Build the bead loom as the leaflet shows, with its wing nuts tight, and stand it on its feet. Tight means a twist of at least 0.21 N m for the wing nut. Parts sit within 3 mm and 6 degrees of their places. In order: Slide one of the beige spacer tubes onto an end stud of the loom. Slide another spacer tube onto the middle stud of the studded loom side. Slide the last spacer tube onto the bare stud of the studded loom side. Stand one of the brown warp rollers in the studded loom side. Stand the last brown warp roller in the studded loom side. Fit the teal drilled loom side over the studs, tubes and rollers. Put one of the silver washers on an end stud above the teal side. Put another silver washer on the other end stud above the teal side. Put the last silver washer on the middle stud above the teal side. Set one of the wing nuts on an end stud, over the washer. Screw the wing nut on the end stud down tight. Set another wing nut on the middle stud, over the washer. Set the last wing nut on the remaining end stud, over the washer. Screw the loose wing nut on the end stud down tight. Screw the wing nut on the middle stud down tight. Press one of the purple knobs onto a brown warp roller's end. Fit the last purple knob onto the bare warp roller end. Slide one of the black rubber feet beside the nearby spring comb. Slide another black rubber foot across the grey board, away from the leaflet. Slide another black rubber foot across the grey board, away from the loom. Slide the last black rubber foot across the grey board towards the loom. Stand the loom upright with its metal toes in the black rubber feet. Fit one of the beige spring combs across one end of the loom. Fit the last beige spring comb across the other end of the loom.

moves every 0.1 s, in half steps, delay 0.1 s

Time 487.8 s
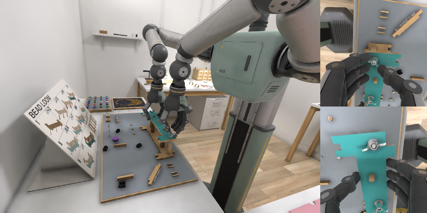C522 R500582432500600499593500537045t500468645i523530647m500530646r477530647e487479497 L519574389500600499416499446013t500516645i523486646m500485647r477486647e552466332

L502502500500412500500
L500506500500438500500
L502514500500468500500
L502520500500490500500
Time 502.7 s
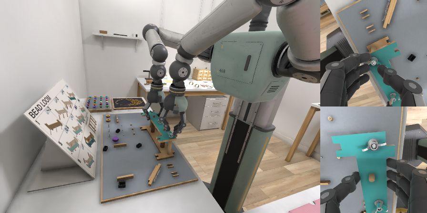C522 R500582432500600499593500537045t500468645i523530647m500530646r477531647e487479497 L519574389500600500400500496013t500516645i523486646m500485647r477486647e552463334

L504500499500388500500e495526489
L502500500500392500500e496526491
L502502500500414500500
L502504500500438500500
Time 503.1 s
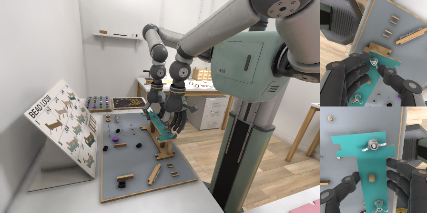C522 R500582432500600499593500537045t500468645i523530647m500530646r477530647e487479497 L519574389500600500434500425013t500516645i523486646m500485647r477486647e552468331

L504512499500466500500
L504518499
L502520500
L502518500500506500500
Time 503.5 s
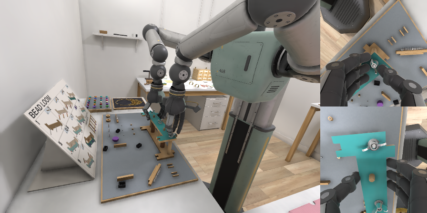C522 R500582432500600499593500537045t500468645i523530647m500530646r477531647e487479497 L520577389500600500452500412013t500516645i523486646m500485647r477486647e551471330

L502510500500524500500
L502504500500546500500
L502500500500574500500e499480513
L502498502500596502500
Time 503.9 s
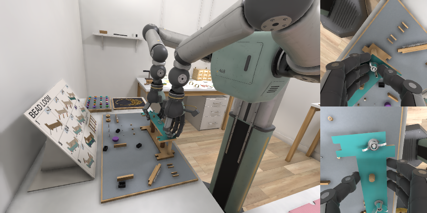C522 R500582432500600499593500537045t500468645i523530647m500530646r477531647e487479497 L519579389501600500432500427013t500516645i523486646m500485647r477486647e550470332

L502500500500606502500
L502500500500608500500
L502500502500608500500e502476518
L502500502500608500500e502472520
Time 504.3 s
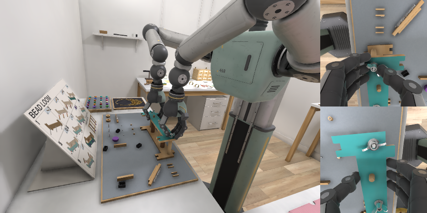C522 R500582432500600499593500537045t500468645i523530647m500530646r477530647e487479497 L519579389500600499400500497013t500516645i523486646m500486647r477486647e550465335

L504498501500608500500
L504500501500608500500
L504500499500610500500
L502498500500610500500e502476520
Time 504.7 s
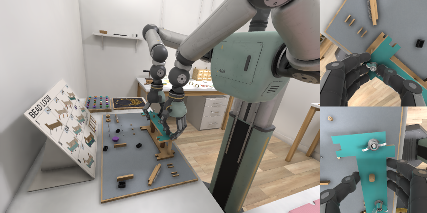C522 R500582432500600499593500537045t500468645i523530647m500530646r477531647e487479497 L519579389500600500422500563013t500516645i523486646m500486647r477486647e551461338

L502500500500608500500e503474524
L502500500500606500500e503476522
L502498500500608500500e503478522
L502498500500608500500e503478522
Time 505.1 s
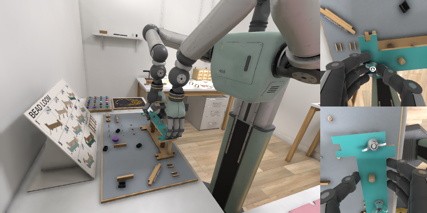C522 R500582432500600499593500537045t500468645i523530647m500530646r477531647e487479497 L519579389500600500502500600013t500516645i523486646m500485647r477486647e552455344

L502498500500610502500e503478524
L502498500500604500500e503480524
L502498500500584500500e502486520
L500500500500562500500e501490514
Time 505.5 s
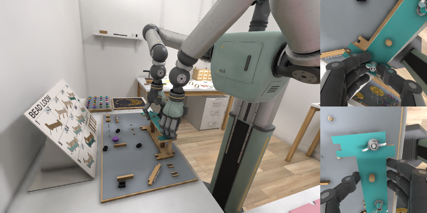C522 R500582432500600499593500537045t500468645i523530647m500530646r477531647e487479497 L520579389500600500572500569013t500516645i523486646m500485647r477486647e553450349

L500500500502532500500e499496506
hold
L502498500500502500500
hold
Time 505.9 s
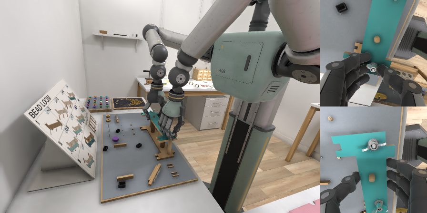C522 R500582432500600499593500537045t500468645i523530647m500530646r477531647e487479497 L519579389500600501585499553013t500516645i523486646m500485647r477486647e553449350

hold
hold
L502498500500486502500
L502494500500472502500
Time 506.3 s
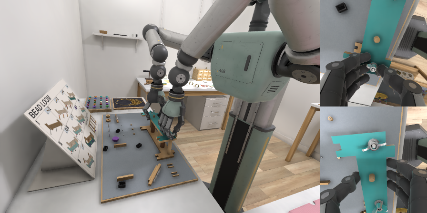C522 R500582432500600499593500537045t500468645i523530647m500530646r477531647e487479497 L519579389500600501585500553013t500516645i523486646m500485647r477486647e553449350

L504488499500468500500
L504480499500464500500
L502478498500452500500
L502480500500438500500
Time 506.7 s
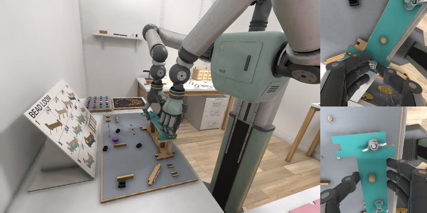C522 R500582432500600499593500537045t500468645i523530647m500530646r477531647e487479497 L519576389499600501563500578013t500516645i523486646m500486647r477486647e554449347

L502488500500416500500
L504496499500398500500e497518478
L503498497500390500500e495522479
L502498500500388500500e495524479
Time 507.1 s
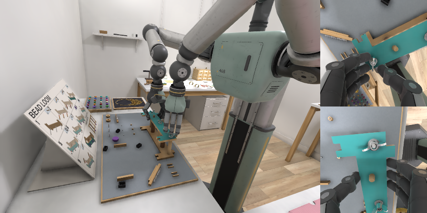C522 R500582432500600499593500537045t500468645i523530647m500530646r477531647e487479497 L519574389499600500496500600013t500516645i523486646m500486647r477486647e554452342

L502498500500388500500e493524479
L502498500500386500500e495526479
L502498500500388500500e496526480
L504500499500388500500e494526483
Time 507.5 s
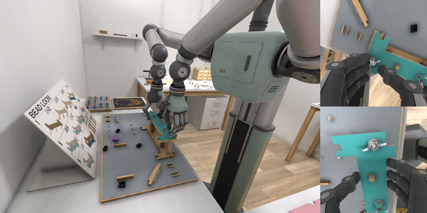C522 R500582432500600499593500537045t500468645i523530647m500530646r477531647e487479497 L519574389500600500423500564013t500516645i523486646m500486647r477486647e553457338

L502498500500388500500e494524483
L502500500500390500500e495526485
L504500499500388500500e495526487
L502498502500388500500e495526487
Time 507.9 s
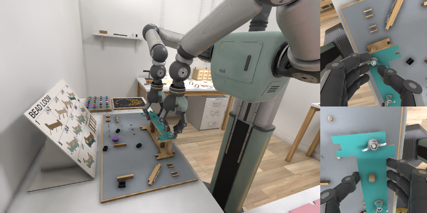C522 R500582432500600499593500537045t500468645i523530647m500530646r477531647e487479497 L519574389500600500400500496013t500516645i523486646m500486647r477486647e552461335

L502500500500386500500e495526489
L502500500500392500500
L502502500500412500500
L502504500500438500500
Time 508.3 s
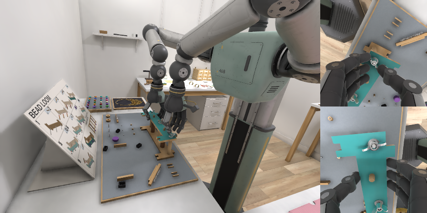C522 R500582432500600499593500537045t500468645i523530647m500530646r477531647e487479497 L519574389500600500439500421013t500516645i523486646m500486647r477486647e552467332

L502512500500466500500
L500518500
L502520500
L504516501500504500500
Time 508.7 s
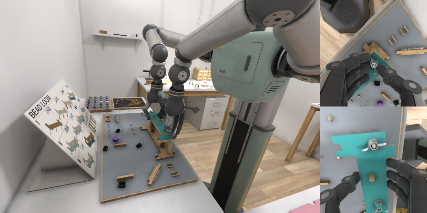C522 R500582432500600499593500537045t500468645i523530647m500530646r477531647e487479497 L519578389501600500452500412013t500516645i523486646m500486647r477486647e550471331

L504510499500524500500
L504502499500548500500
L502498500500574502500e500480510
L502500500500596502500e501474514
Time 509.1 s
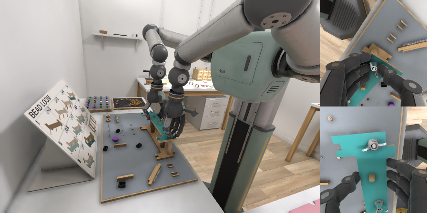C522 R500582432500600499593500537045t500468645i523530647m500530646r477531647e487479497 L519579389500600499426500433013t500516645i523486646m500486647r477486647e550469333

L502500500500606500500e501476516
L504498499500608500500e501478516
L502498502500608500500e501478514
L502500502500610500500e501478516
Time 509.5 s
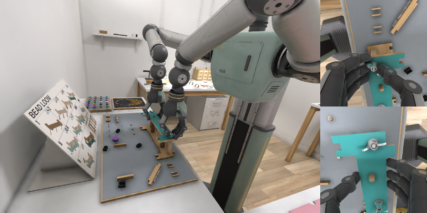C522 R500582432500600499593500537045t500468645i523530647m500530646r477531647e487479497 L519579389500600499400500497013t500516645i523486646m500486647r477486647e551465335

L502500502500608500500e502478518
L502498500500608500500e502478518
L502498500500608500500e502478518
L504500499500608500500e502478520
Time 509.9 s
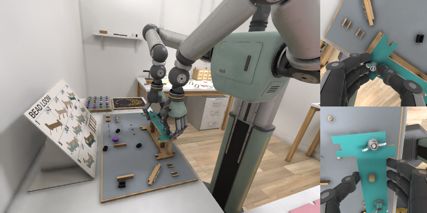C522 R500582432500600499593500537045t500468645i523530647m500530646r477531647e487479497 L519579389500600500429500571013t500516645i523486646m500486647r477486647e551460339

L504500499500608500500e502478520
L504500499500606500500e502478520
L502500498500608500500e503478522
L502500498500610500500e503478524
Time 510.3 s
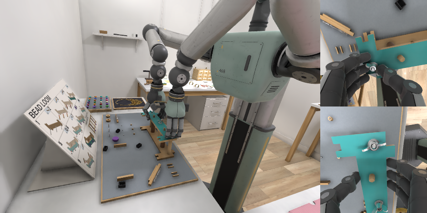C522 R500582432500600499593500537045t500468645i523530647m500530646r477531647e487479497 L519579389500600500502500600013t500516645i523486646m500485647r477486647e552455344

L502500500500610500500e501492512
L502498498500604500500e500500500
L502498500500586500500
L502498500500562500500
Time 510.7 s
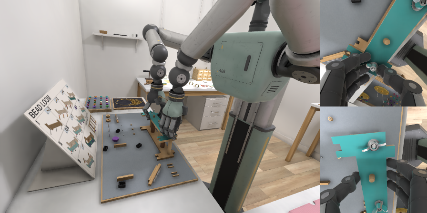C522 R500582432500600499593500537045t500468645i523530647m500530646r477531647e487479497 L519579389500600500576500565013t500516645i523486646m500485647r477486647e552451347

L502500500500534500500
hold
hold
hold
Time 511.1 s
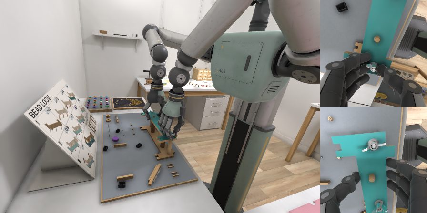C522 R500582432500600499593500537045t500468645i523530647m500530646r477531647e487479497 L519579389500600500585500553013t500516645i523486646m500485647r477486647e552451348

hold
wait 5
L502496500500488500500
L502494500500474500500
L502486500500468502500
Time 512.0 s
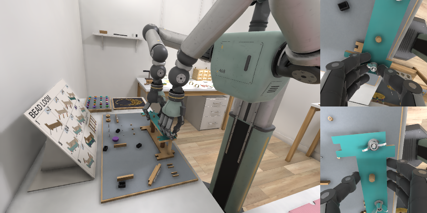C522 R500582432500600499593500537045t500468645i523530647m500530646r477531647e487479497 L519579389500600500579500561013t500516645i523486646m500485647r477486647e552451347

L504480499500464502500
L504476499500452500500
L502478500500436500500
L500488500500416500500
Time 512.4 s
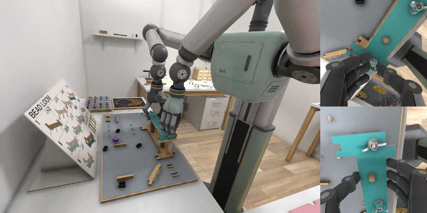C522 R500582432500600499593500537045t500468645i523530647m500530646r477531647e487479497 L519574389499600500552500585013t500516645i523486646m500485647r477486647e554451344

L502496500500398500500e496518480
L502500500500390500500e496522480
L502498500500390500500e496524480
L504498499500388500500e495526479
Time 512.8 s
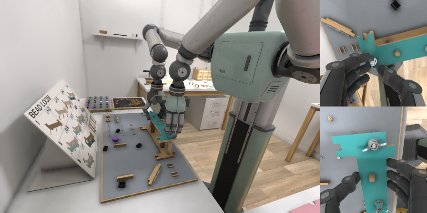C522 R500582432500600499593500537045t500468645i523530647m500530646r477531647e487479497 L519574389500600500476500597013t500516645i523486646m500485647r477486647e553455340

L504498499500388500500e494524481
L504500499500388500500e494526483
L502500500500388500500e496526482
L502500500500386500500e497526484
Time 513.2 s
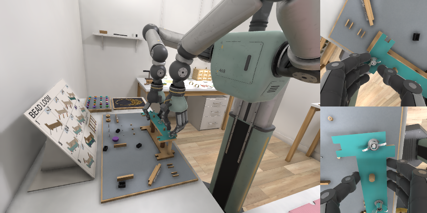C522 R500582432500600499593500537045t500468645i523530647m500530646r477531647e487479497 L519574389500600500417500556013t500516645i523486646m500485647r477486647e553459336

L502500500500386500500
L502498500498388500500
L502498500500390500500
L502500500500388500500e495522489
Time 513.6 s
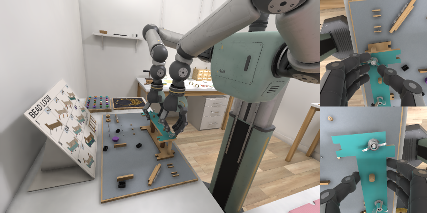C522 R500582432500600499593500537045t500468645i523530647m500530646r477531647e487479497 L519574389500600499403500475013t500516645i523486646m500485647r477486647e552465333

L502500500500392500500e496520493
L502502500500412500500e497520495
L502506500500438500500
L502510500500468500500
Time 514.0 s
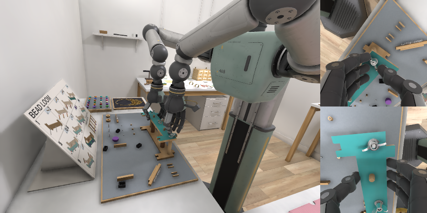C522 R500582432500600499593500537045t500468645i523530647m500530646r477531647e487479497 L519575389500600500447500415013t500516645i523486646m500485647r477486647e551470330

L502518500500488500500
L502520500
L504518499500504500500
L504510499500524500500
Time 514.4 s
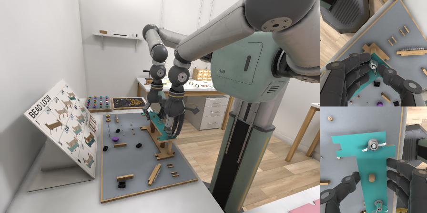C522 R500582432500600499593500537045t500468645i523530647m500530646r477531647e487479497 L519579389501600500451500413013t500516645i523486646m500485647r477486647e550473331

L502502500500548502500
L502498502500576502500
L504498499500596500500e499476515
L502498500500608500500e500472516
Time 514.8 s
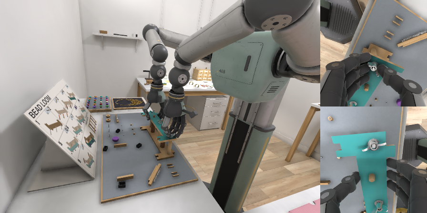C522 R500582432500600499593500537045t500468645i523530647m500530646r477531647e487479497 L519579389500600499414500450013t500516645i523486646m500485647r477486647e550470332

L502498500500608500500e501476514
L502500500500610500500e501478516
L502498500500610500500e501478516
L502498502500608500500e501478516
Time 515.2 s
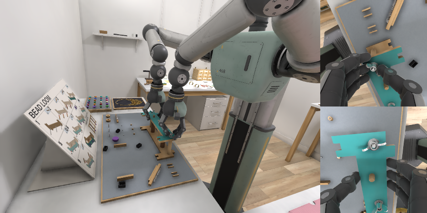C522 R500582432500600499593500537045t500468645i523530647m500530646r477531647e487479497 L519579389500600499402500519013t500516645i523486646m500485647r477486647e550466335

L502500502500608502500e502478518
L502500500500608502500e502476518
L502498498500604500500
L502500500500588500500
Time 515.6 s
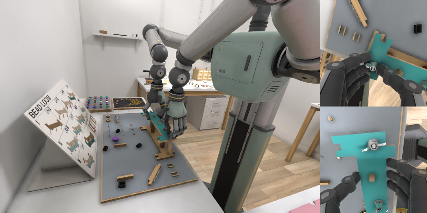C522 R500582432500600499593500537045t500468645i523530647m500530646r477530647e487479497 L519579389499600500454500589013t500516645i523486646m500485647r477486647e551459340

L502500500500562500500
L502498500500532500500
hold
L502500500
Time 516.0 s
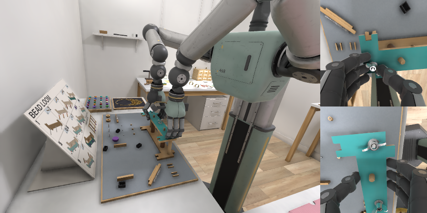C522 R500582432500600499593500537045t500468645i523530647m500530646r477530647e487479497 L519579389500600500482500598013t500516645i523486646m500485647r477486647e551458341

hold
L502500500500506500500
L502498498500534500500
L502498498500564500500
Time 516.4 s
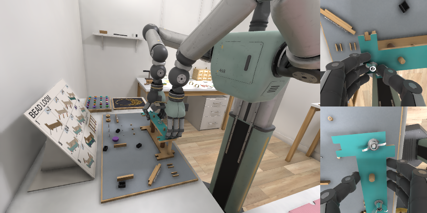C522 R500582432500600499593500537045t500468645i523530647m500530646r477531647e487479497 L519579389500600500486500599013t500516645i523486646m500485647r477486647e551458341

L502500500500578500500e504482518
L502500500500574500500e502482520
L502498500500546500500
hold
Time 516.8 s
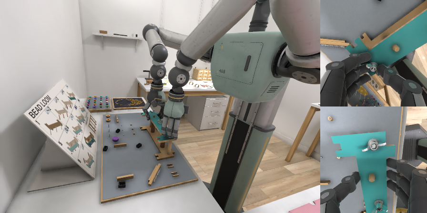C522 R500582432500600499593500537045t500468645i523530647m500530646r477530647e487479497 L519579389500600500540500592013t500516645i523486646m500485647r477486647e552454345

L502500500
hold
L502500500500506502500
L502500500500534502500
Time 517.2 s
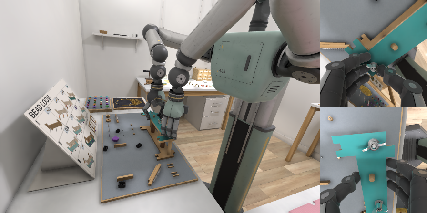C522 R500582432500600499593500537045t500468645i523530647m500530646r477531647e487479497 L519579389499600500542500591013t500516645i523486646m500485647r477486647e552453345

L502500500500562500500
L502500500500576500500
L502500500500574500500
L502500500500548500500
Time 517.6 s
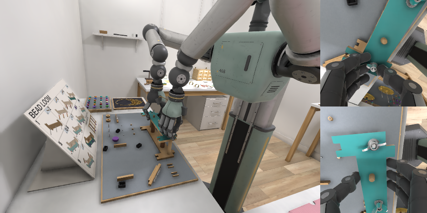C522 R500582432500600499593500537045t500468645i523530647m500530646r477530647e487479497 L519579389500600501581500559013t500516645i523486646m500485647r477486647e552451348

hold
hold
hold
hold
L502496500500486500500
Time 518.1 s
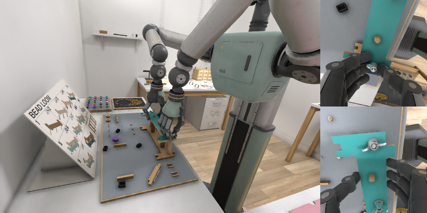C522 R500582432500600499593500537045t500468645i523530647m500530646r477531647e487479497 L519579389500600501585500553013t500516645i523486646m500485647r477486647e552451348

L504494499500474500500
L504488499500468500500e505496495
L504480499500464500500
L502476500500452500500
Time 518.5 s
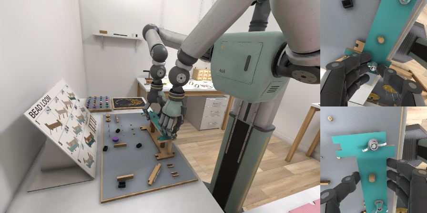C522 R500582432500600499593500537045t500468645i523530647m500530646r477531647e487479497 L519578389500600501574500568013t500516645i523486646m500485647r477486647e554450347

L502478500500436500500
L502488500500414500500
L502496500500398500500
L502498498500390500500e494522481
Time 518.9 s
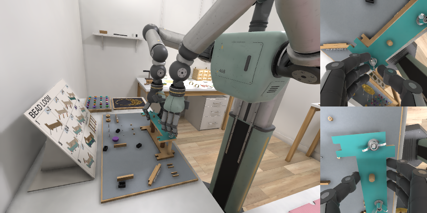C522 R500582432500600499593500537045t500468645i523530647m500530646r477530647e487479497 L519574389500600501528500596013t500516645i523486646m500485647r477486647e554452342

L502498500500388500500e494520483
L502498500500386500500e494524481
L504500499500388500500e494526481
L504500499500388500500e494526483
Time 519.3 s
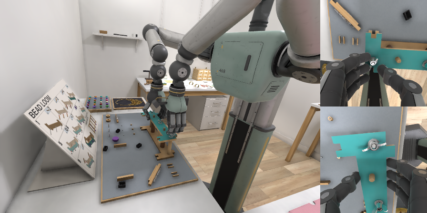C522 R500582432500600499593500537045t500468645i523530647m500530646r477530647e487479497 L519574389500600500447499585013t500516645i523486646m500485647r477486647e553457338

L502498500500388500500e495526485
L502498500500388500500e495528485
L502500502500388500500e495528487
L502500502500388500500e495528489
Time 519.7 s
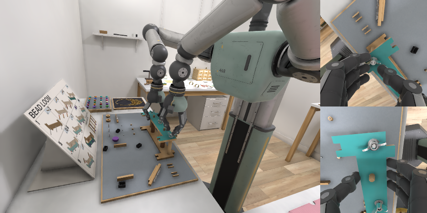C522 R500582432500600499593500537045t500468645i523530647m500530646r477531647e487479497 L519574389500600500404500527013t500516645i523486646m500485647r477486647e552461335

L502500500500388500500e495526489
L502500500500386500500e495526489
L504500499500392500500e495524489
L502502500500412500500
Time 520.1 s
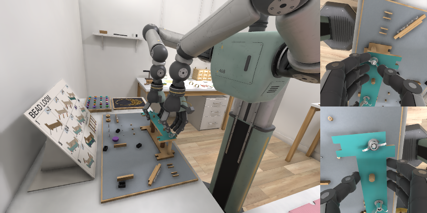C522 R500582432500600499593500537045t500468645i523530647m500530646r477531647e487479497 L519574389500600500416500446013t500516645i523486646m500485647r477486647e552466332

L502504498500438500500
L502512498500468500500
L504518499500490500500
L504520501
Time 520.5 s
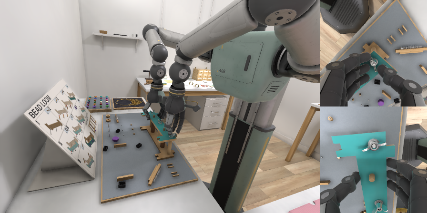C522 R500582432500600499593500537045t500468645i523530647m500530646r477531647e487479497 L519576389500600500451500413013t500516645i523486646m500485647r477486647e551471331

L502518500500508500500
L502510500500542500500
L502502500500580500500e500482510
L504500499500600500500e501476514
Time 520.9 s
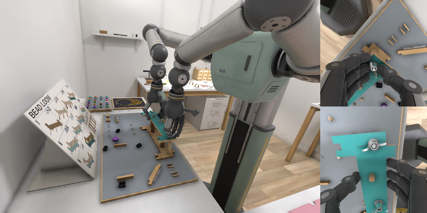C522 R500582432500600499593500537045t500468645i523530647m500530646r477531647e487479497 L519579389500600500441500420013t500516645i523486646m500486647r477486647e550472331

L502498500500602500500e501478514
L502498502500602500500e501480514
L502498502500596500500e501480514
L502498502500560500500e500488508
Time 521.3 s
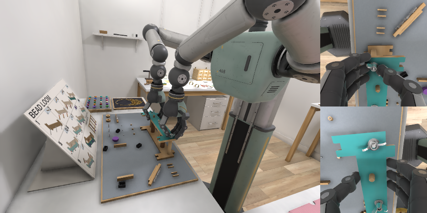C522 R500582432500600499593500537045t500468645i523530647m500530646r477531647e487479497 L519579389500600499400500491013t500516645i523486646m500486647r477486647e550465335

Le498496502
L502500502
hold
L502500502500504500500
